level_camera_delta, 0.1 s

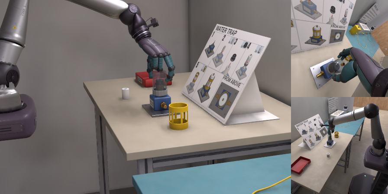R 37 370 1627, 0 100 1, 77 1 -64, 61, tips 15 9 124, 24 85 126, 6 85 126, -10 40 66, -21 39 60. Base. Camera 494, -1 26 96, 100 3 0

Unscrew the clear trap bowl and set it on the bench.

R500499502499552500501t500500500i500500500m500500500r500500500l500500500 B500500500
